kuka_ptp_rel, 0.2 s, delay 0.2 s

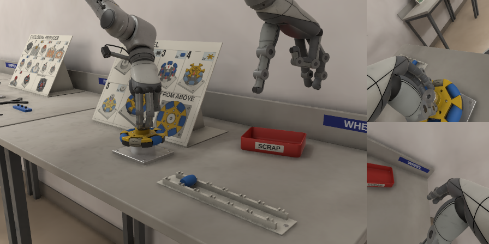R joints 67 57 -53 103 -125 80 -122, 651 -172 1015, 0 0 -100, 100 0 0, 104, tips 9 -10 133, 26 112 135, 7 113 135, -11 43 71. L joints 84 65 -104 125 104 -28 -37, 491 151 884, 0 2 -100, 11 99 1, 22, tips 15 -32 133, 26 -70 135, 6 -70 135, -11 -47 60. Torso joints 731. Camera 244 -661 1114, 39 88 -26, 91 -40 0

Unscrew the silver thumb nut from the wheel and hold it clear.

R: PTP_REL {A1 -0.07, A2 0.13, A3 0.04, A4 0.12, A5 0.03, A6 -0.06, A7 0.02}
L: PTP_REL {A1 -11.72, A2 2.99, A3 9.16, A4 3.01, A5 -26.91, A6 -6.44, A7 30.05}
L: GRIP(7.1)
L: SET_thumb({thumb_x 2.0, thumb_y -6.0, thumb_z -4.1})
L: SET_index({index_x -0.6, index_y 3.0, index_z -2.0})
L: SET_middle({middle_x -0.3, middle_y 3.2, middle_z -1.2})
